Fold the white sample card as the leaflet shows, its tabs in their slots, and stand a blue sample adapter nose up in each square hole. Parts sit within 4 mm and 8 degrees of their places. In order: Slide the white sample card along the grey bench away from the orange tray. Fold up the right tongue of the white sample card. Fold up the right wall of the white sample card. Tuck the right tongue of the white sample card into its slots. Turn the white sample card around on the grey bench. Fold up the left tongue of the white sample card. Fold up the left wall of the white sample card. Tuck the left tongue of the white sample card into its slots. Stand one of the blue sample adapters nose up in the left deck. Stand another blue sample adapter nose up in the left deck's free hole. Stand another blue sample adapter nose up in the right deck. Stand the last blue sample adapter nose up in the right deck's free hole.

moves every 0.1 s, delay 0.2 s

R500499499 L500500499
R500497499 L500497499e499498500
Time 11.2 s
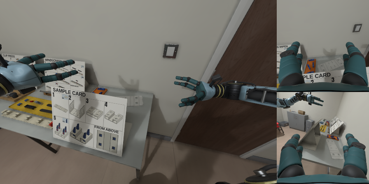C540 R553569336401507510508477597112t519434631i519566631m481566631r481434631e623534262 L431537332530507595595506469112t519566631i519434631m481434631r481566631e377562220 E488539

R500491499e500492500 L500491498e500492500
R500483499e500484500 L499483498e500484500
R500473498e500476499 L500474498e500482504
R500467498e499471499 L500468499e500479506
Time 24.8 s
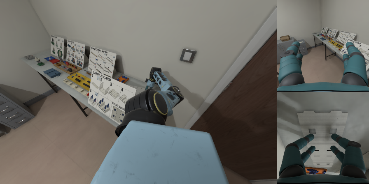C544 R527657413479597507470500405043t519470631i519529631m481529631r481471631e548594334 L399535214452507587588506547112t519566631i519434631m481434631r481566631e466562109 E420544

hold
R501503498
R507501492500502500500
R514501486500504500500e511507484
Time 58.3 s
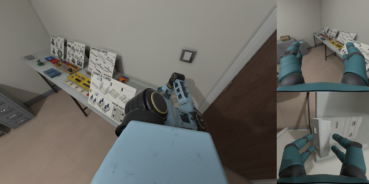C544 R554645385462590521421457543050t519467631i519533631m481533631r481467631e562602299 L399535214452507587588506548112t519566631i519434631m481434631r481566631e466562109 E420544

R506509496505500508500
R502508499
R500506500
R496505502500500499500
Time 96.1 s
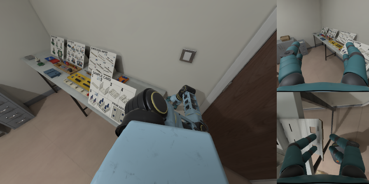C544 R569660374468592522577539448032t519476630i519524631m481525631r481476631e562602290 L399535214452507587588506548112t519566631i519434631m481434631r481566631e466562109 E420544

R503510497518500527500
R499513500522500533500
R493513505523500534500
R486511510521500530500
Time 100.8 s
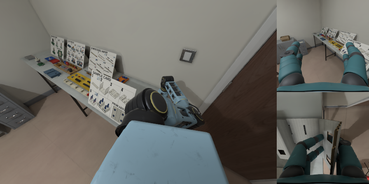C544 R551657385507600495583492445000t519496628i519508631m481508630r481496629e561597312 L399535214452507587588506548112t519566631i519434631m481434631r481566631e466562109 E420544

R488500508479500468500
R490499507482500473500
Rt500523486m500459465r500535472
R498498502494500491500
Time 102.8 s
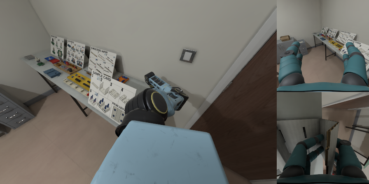C544 R549657386535590476576457450000t519496628i519508631m481509630r481496628e555593328 L399535214452507587588506548112t519566631i519434631m481434631r481566631e466562109 E420544

hold
hold
R500500500
hold
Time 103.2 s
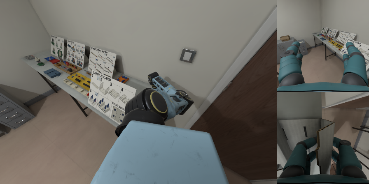C544 R550657386530593480578464448000t519496629i519508631m481508630r481496629e557594325 L399535214452507587588506548112t519566631i519434631m481434631r481566631e466562109 E420544

Rt500516492i500465473m500466474r500527482
R500496500500500499500t500506497i500486493m500487493r500510495
R499490501499500498500t500499500i500501500m500501500r500499500
R495481503t500497500i500503500m500503500r500497500
R492472504500500500500t500495500i500505500m500504500r500495500
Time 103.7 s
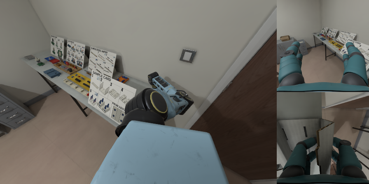C544 R550656386530593480578464448000t519495629i519509631m481510630r481495629e557593325 L399535214452507587588506548112t519566631i519434631m481434631r481566631e466562109 E420544

R491466505503500505500t500481501i500517499m500517500r500480501
R492462504508500512500t500477501i500520499m500520500r500477501
R495464503514500522500t500483501i500515499m500515500r500482501
R501468499520500531500t500492501i500507500m500507500
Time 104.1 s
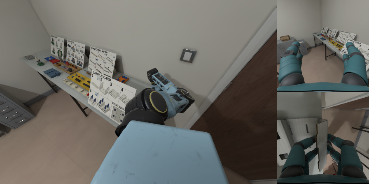C545 R547647388527595483579468448026t519479630i519522631m481522631r481481630e558591325 L399535214452507587588506548112t519566631i519434631m481434631r481566631e466562109 E420544

R510476494525500538500e514523440
R518485488528500542500r500498501e506531431
R523498485529501543500e495536430
R524511485529501542500e485536439
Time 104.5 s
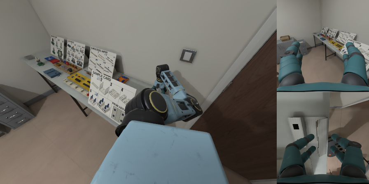C544 R548638387484598509582518446041t519471631i519529631m481529631r481471631e563596310 L399535214452507587588506548112t519566631i519434631m481434631r481566631e466562109 E420544

R520518488526501538500e479532454
R514520491523501532500
R508516495515501522500
R504510497
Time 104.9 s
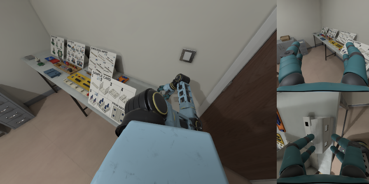C544 R552642384448579534566562457041t519471631i519529631m481529631r481471631e558606294 L399535214452507587588506548112t519566631i519434631m481434631r481566631e466562110 E420544

hold
hold
hold
hold
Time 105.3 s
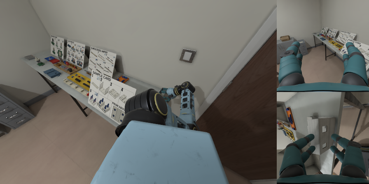C544 R553644384443573538561568459041t519471631i519529631m481529631r481471631e556609292 L399535214452507587588506548112t519566631i519434631m481434631r481566631e466562109 E420544

hold
hold
hold
R499500501
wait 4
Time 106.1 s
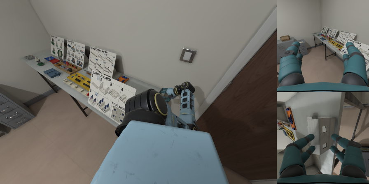C544 R553644384443573538561568459041t519471631i519529631m481529631r481471631e556609293 L399535214452507587588506548112t519566631i519434631m481434631r481566631e466562109 E420544

R498501501500500499500
R495503503
R493505504
R492505505501500501500
R493505505
R493505505501500502500
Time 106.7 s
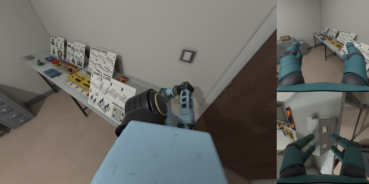C544 R551645385444573538561568459041t519471631i519529631m481529631r481471631e555609293 L399535214452507587588506548112t519566631i519434631m481434631r481566631e466562109 E420544

R491506506500500500500
R490506507498500497500
R489507507495500492500
R490507507492500488500
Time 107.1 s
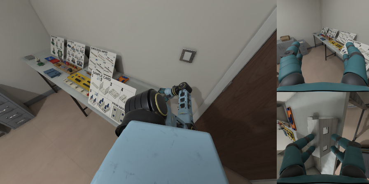C544 R548647387443573538561568460041t519471631i519529631m481529631r481470631e554610294 L399535214452507587588506548112t519566631i519434631m481434631r481566631e466562109 E420544

R491507506490500484500r500501499
R492507506488500482500
R493507505487500480500e506491518
R494507504486500478500
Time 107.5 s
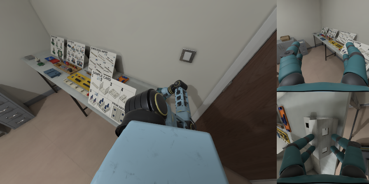C544 R546649389455584530570555454042t519471631i519529631m481529631r481470631e556608298 L399535214452507587588506548112t519566631i519434631m481434631r481566631e466562110 E420544

R495507503485500478500r500502500
R497507503485501478500
R498507502486501479500
R499507501487500480500r500503500
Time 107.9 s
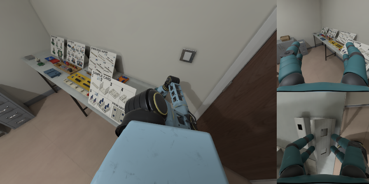C544 R545651389473594518579533448042t519470631i519529631m481529631r481470631e558605305 L399535214452507587588506548112t519566631i519434631m481434631r481566631e466562109 E420544

R499507501488500482500
R499507501489500484500
R500507501491500486500r500502501
R500506500492500488500t500502500
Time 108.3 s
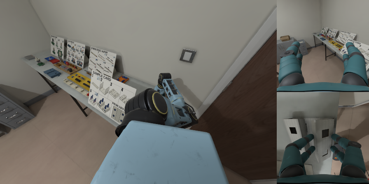C544 R544653390495600503583506445042t519470631i519529631m481529631r481471631e559601313 L399535214452507587588506548112t519566631i519434631m481434631r481566631e466562109 E420544

R501505500495500492500e495499511
hold
hold
hold
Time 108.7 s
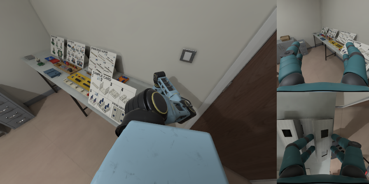C544 R545654389506600496583493445042t519471631i519529631m481529631r481471632e558600317 L399535214452507587588506548112t519566631i519434631m481434631r481566631e466562109 E420544

Rr500503499
hold
R501501500501500501500
R501500499503500505500
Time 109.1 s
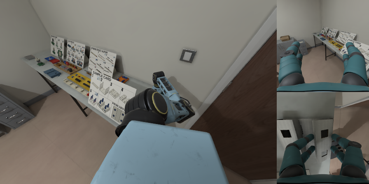C544 R545654389506600496583493445042t519471631i519529631m481529631r481471631e557600317 L399535214452507587588506548112t519566631i519434631m481434631r481566631e466562109 E420544

R502498499507500511500
R502496498510500516500
R503495498513500520500m500499501
R504495498514500522500
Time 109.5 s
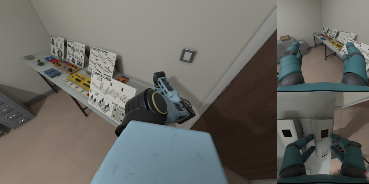C544 R545654389501600500583500445042t519471631i519530631m481530631r481471631e558601313 L399535214452507587588506548112t519566631i519434631m481434631r481566631e466562109 E420544

R504494498516500523500
R504494497516500524500m500498500r500502500
R505493497517500524500e492516471
R506492497516500524500m500497499
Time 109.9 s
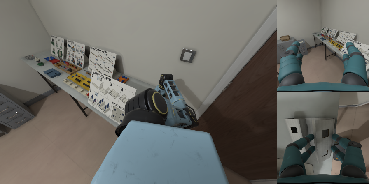C544 R545652389478597514580526446043t519471631i519530631m481531632r481471631e558604304 L399535214452507587588506548112t519566631i519434631m481434631r481566631e466562109 E420544

R506492496516500523500i500498500
R507491496515500521500m500496499
R508491495513500519500t500501499
R509490495510500515500m500499499
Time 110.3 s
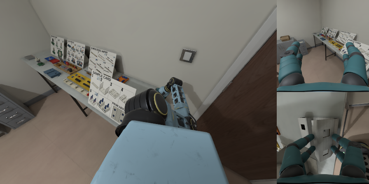C544 R546649388453583531569556454042t519471631i519529631m481529631r481471631e556608297 L399535214452507587588506548112t519566631i519434631m481434631r481566631e466562109 E420544

R510489494507500511500t500499500m500501500r500500499
R510489493i500501500r500499500
R510489493r500498500
R507492495
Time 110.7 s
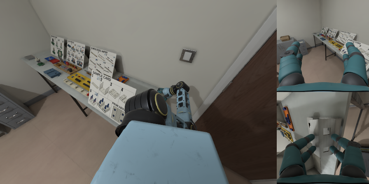C544 R549646387443573538561569460041t519471631i519529631m481528631r481472631e555609294 L399535214452507587588506548112t519566631i519434631m481434631r481566631e466562109 E420544

Rm500501500
hold
hold
hold
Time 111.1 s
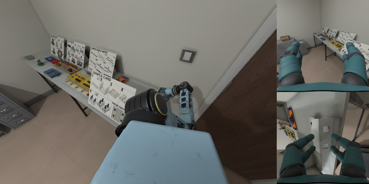C544 R550644385442572538560569460042t519471631i519529631m481529631r481471631e556609293 L399535214452507587588506548112t519566631i519434631m481434631r481566631e466562109 E420544

R499504500498500496500
R499508501495500492500
R498512502494500490500
R498513502494500490500
R495512503494501491500
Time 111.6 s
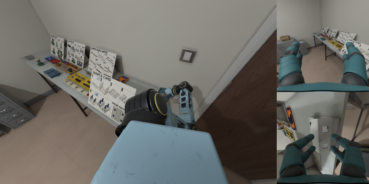C544 R550646386446577535564564458042t519471631i519529631m481529631r481471631e557608294 L399535214452507587588506548112t519566631i519434631m481434631r481566631e466562109 E420544

R493511505495501491500e498501507
R491510506494500491500
R491511506494500490500
R493511505493500489500
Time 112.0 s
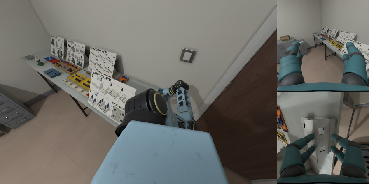C544 R549649387453583531569556454043t519471631i519529631m481529631r481470631e557608296 L399535214452507587588506548112t519566631i519434631m481434631r481566631e466562109 E420544

R494512504493500489500
R496511503492500488500r500502500
R497510502492500488500t500502500
R498510502493500489500
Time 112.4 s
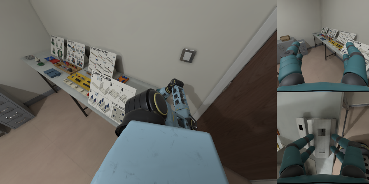C544 R547653388464590524575543450043t519470631i519529631m481529631r481469631e557607299 L399535214452507587588506548112t519566631i519434631m481434631r481566631e466562109 E420544

R499509501494500491500i500499500r500503500
R500509500495500493500
R501508499496500495500t500502500
R502507499497500496500r500504500
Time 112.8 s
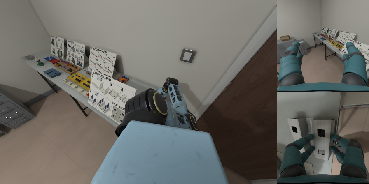C544 R546656388474595517579531448043t519470631i519530631m481529631r481469631e558605303 L399535214452507587588506548112t519566631i519434631m481434631r481566631e466562109 E420544

R502507499498500497500t500503500
R502506499
Rr500504500
hold
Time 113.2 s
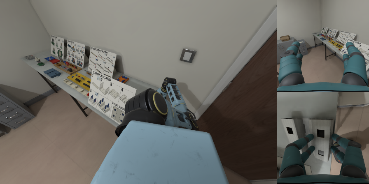C544 R547657388477596515580527447042t519471631i519529631m481529631r481470631e558605304 L399535214452507587588506548112t519566631i519434631m481434631r481566631e466562110 E420544

Rr500504499
Rt500502499
hold
hold
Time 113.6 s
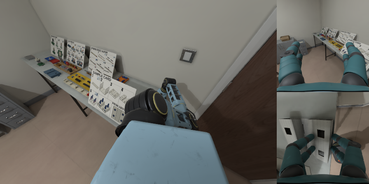C544 R547658388478596515580527447042t519471631i519529631m481529631r481471631e558605304 L399535214452507587588506548112t519566631i519434631m481434631r481566631e466562109 E420544

R501502500498500498500
R501502499497500496500t500501500
hold
hold
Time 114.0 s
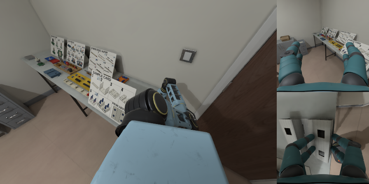C544 R547658388479597514581526447041t519472631i519529631m481529631r481471631e558605304 L399535214452507587588506548112t519566631i519434631m481434631r481566631e466562110 E420544

R501499500500500500500r500502500
R501495500502500503500
R501491500504500505500t500500501
R500488500505500507500
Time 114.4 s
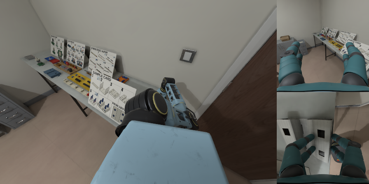C544 R547658388481597513581523446041t519472631i519529631m481529631r481472631e558604304 L399535214452507587588506548112t519566631i519434631m481434631r481566631e466562109 E420544

R500486500506500509500e498504491
R500485499506500510500m500499500e498505491
R501484499506500510500r500501501e498504491
R502484499506500508500
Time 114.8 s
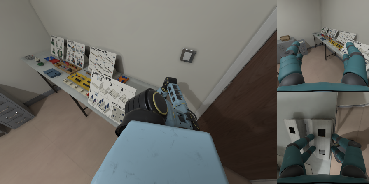C544 R547654388472594519578534448042t519471632i519530631m481530631r481472631e558605301 L399535214452507587588506548112t519566631i519434631m481434631r481566631e466562109 E420544

R501488499504500506500
R501493499t500499500r500499500
hold
Rr500498499
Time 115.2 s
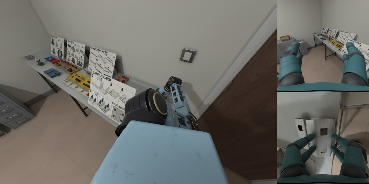C544 R547650388466591523576541450041t519472632i519529631m481529631r481473632e558606299 L399535214452507587588506548112t519566631i519434631m481434631r481566631e466562109 E420544

hold
hold
R498499501498500497500
R496498503496500494500
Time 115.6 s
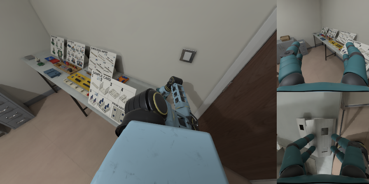C544 R547649387465591523575542450042t519471632i519529631m481529631r481471631e558606299 L399535214452507587588506548112t519566631i519434631m481434631r481566631e466562109 E420544

R496499503496500493500
R497500502496500494500
R497502502496500494500
R497504502494500492500
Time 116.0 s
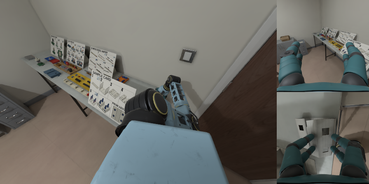C544 R546649388471594520578535448042t519471632i519529631m481529631r481471631e559605301 L399535214452507587588506548112t519566631i519434631m481434631r481566631e466562109 E420544

R496505503492500487500
R495506503489500483500
R495506503487500481500t500500499
R496506503487500481500
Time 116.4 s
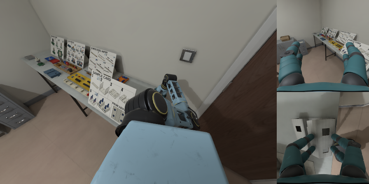C544 R545651389484598511582519446042t519471632i519529631m481529631r481471631e559603306 L399535214452507587588506548112t519566631i519434631m481434631r481566631e466562109 E420544

R497506502489500483500t500501499e495493526
R498506501491500485500
R500506500492500488500
R501505499494500490500
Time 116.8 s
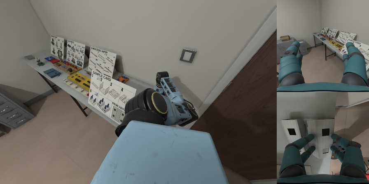C544 R545653389502600499583498445042t519471631i519529631m481529631r481471631e559600314 L399535214452507587588506548112t519566631i519434631m481434631r481566631e466562109 E420544

R502505499495500493500i500501500
R503505498i500501500
R504505497t500501500
R504505497500500500500t500501501r500501501
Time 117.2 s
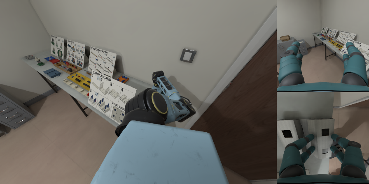C544 R545654389509599494583489445041t519471631i519528631m481528631r481470631e558598318 L399535214452507587588506548112t519566631i519434631m481434631r481566631e466562109 E420544

hold
R502504499501500501500m500501501
R502504499i500502501
Rr500502500
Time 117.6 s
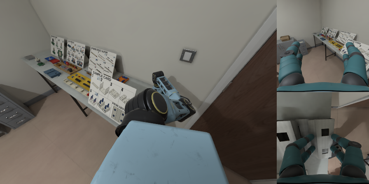C544 R546654389510599494583488445041t519471632i519528631m481529631r481470632e558598318 L399535214452507587588506548112t519566631i519434631m481434631r481566631e466562110 E420544

Rm500501501
hold
Rm500501501
R501503500
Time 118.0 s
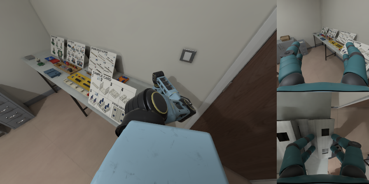C544 R546654389510599494583488445042t519471632i519529631m481529631r481471632e558598318 L399535214452507587588506548112t519566631i519434631m481434631r481566631e466562110 E420544

R499501501
R498499502501500502500t500501499r500501499
R498497502503500505500
R499494501506500510500t500500499
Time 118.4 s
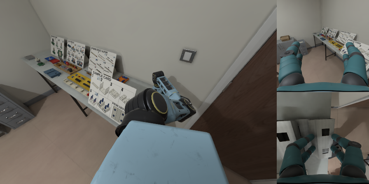C544 R546654389510599494583488445042t519471631i519529631m481530631r481471632e558598318 L399535214452507587588506548112t519566631i519434631m481434631r481566631e466562109 E420544

R501492499510500516500
R503490498514500521500t500499500
R505489497516500523500i500499499r500499500
R505488496516500523500m500499499e500514466
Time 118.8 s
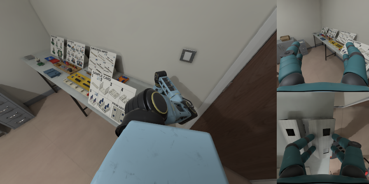C544 R545652389496600502583504445043t519471630i519530632m481530632r481472631e559600312 L399535214452507587588506548112t519566631i519434631m481434631r481566631e466562109 E420544

R506488496515500521500e497513470
R505490497512500517500e496511477
R504493498
R502497499504500506500
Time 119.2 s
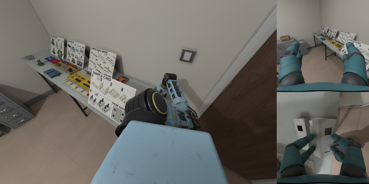C544 R546648388474595518579532448042t519471631i519529631m481529631r481471631e559604303 L399535214452507587588506548112t519566631i519434631m481434631r481566631e466562109 E420544

hold
hold
hold
R503503497503500504500t500496500i500504500m500504500r500495500
